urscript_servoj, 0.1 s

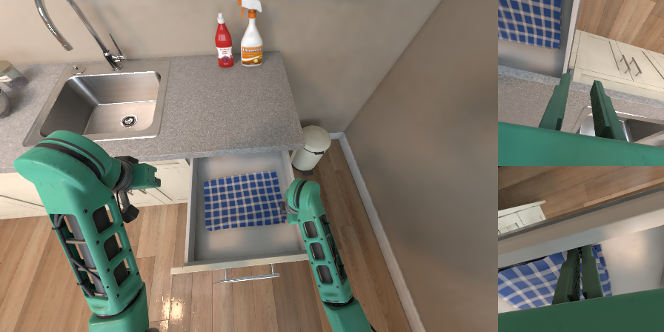R joints -8 -14 28 87 135 126 56, 406 -177 36, 0 -1 -100, -100 4 0, 6. L joints 1 -11 56 88 105 165 104, 472 242 300, 26 0 -97, 1 100 0, 30. Torso joints 396. Base. Head -6 63. Camera 263 -6 768, 45 -4 -89, -10 -100 0
servoj([-0.1481, -0.2527, 0.4919, 1.5237, 2.3561, 2.2046, 0.9792]) # right
rq_move(241) # right
servoj([0.0144, -0.1940, 0.9804, 1.5423, 1.8344, 2.8754, 1.8101]) # left
rq_move(181) # left
set_torso([0.396])
set_base([0.000, 0.000, 0.0000])
set_head([-0.0986, 1.0992])

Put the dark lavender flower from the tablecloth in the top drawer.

servoj([-0.1453, -0.2470, 0.4671, 1.5187, 2.3944, 2.1515, 1.0103]) # right
rq_move(246) # right
servoj([0.0146, -0.1930, 0.9801, 1.5417, 1.8345, 2.8752, 1.8101]) # left
